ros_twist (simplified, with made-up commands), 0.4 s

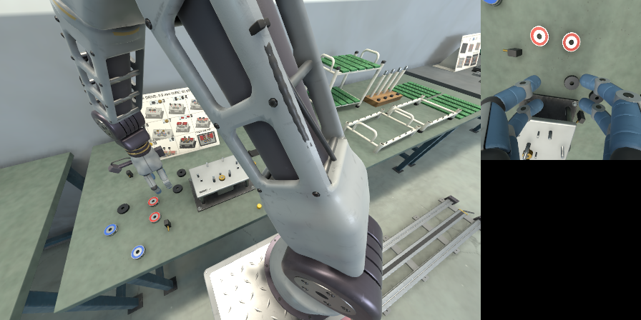R 676 283 128, 0 0 -100, 98 20 0, 50, tips 18 -33 147, 18 33 147, -18 33 147, -18 -34 146. Base. Head -24 48. Camera 268 158 593, 61 -27 -74, -41 -91 0

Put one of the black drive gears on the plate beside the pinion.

twist: {linear: {x: 0.033, y: 0.258, z: -0.075}, angular: {x: 0.00, y: 0.00, z: -0.98}}
gripper: {position: 0.051}
thumb: {thumb_x: 0.000, thumb_y: 0.000, thumb_z: 0.000}
index: {index_x: 0.000, index_y: 0.000, index_z: 0.000}
middle: {middle_x: 0.000, middle_y: 0.000, middle_z: 0.000}
ring: {ring_x: 0.000, ring_y: 0.000, ring_z: 0.000}
cmd_vel: {linear: {x: 0.000, y: 0.000}, angular: {z: 0.000}}
head: {pan: 0.00, tilt: 0.00}
